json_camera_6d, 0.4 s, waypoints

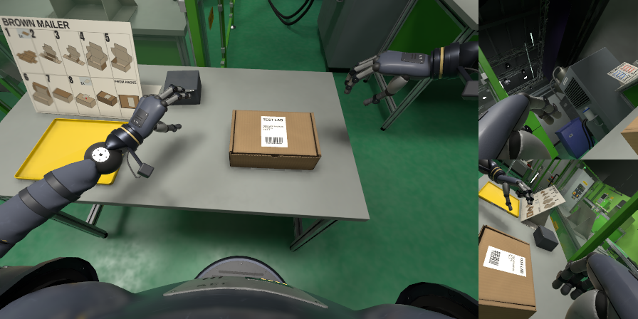R 299 -161 529, -30 37 88, -84 -54 -6, 42, tips 15 18 125, 21 76 126, 4 76 126, -13 76 122, -28 78 109. L -160 -133 586, 48 -26 84, -34 83 45, 79, tips 15 0 124, 24 -94 125, 7 -93 125, -10 -40 66, -22 -39 60. Camera 1386, 0 -53 -85
{"right": {"position": [0.299, -0.161, 0.529], "rotation": [-0.453, 0.757, -0.470, -0.839, -0.541, -0.064], "gripper": 0.042, "thumb": [0.015, 0.018, 0.125], "index": [0.021, 0.076, 0.126], "middle": [0.004, 0.076, 0.126], "ring": [-0.013, 0.076, 0.122], "little": [-0.028, 0.078, 0.109]}, "left": {"position": [-0.160, -0.133, 0.586], "rotation": [0.811, 0.497, -0.307, -0.336, 0.827, 0.450], "gripper": 0.079, "thumb": [0.015, 0.000, 0.124], "index": [0.024, -0.094, 0.125], "middle": [0.007, -0.093, 0.125], "ring": [-0.010, -0.040, 0.066], "little": [-0.022, -0.039, 0.060]}}

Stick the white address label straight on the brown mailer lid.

{"right": {"position": [0.306, -0.164, 0.529], "rotation": [-0.464, 0.754, -0.465, -0.832, -0.551, -0.064], "gripper": 0.080, "thumb": [0.015, -0.001, 0.125], "index": [0.021, 0.095, 0.126], "middle": [0.004, 0.094, 0.126], "ring": [-0.013, 0.095, 0.122], "little": [-0.027, 0.095, 0.107]}, "left": {"position": [-0.161, -0.133, 0.587], "rotation": [0.811, 0.497, -0.308, -0.336, 0.828, 0.449], "gripper": 0.078, "thumb": [0.015, 0.000, 0.125], "index": [0.023, -0.094, 0.125], "middle": [0.006, -0.093, 0.125], "ring": [-0.010, -0.040, 0.066], "little": [-0.021, -0.039, 0.060]}}
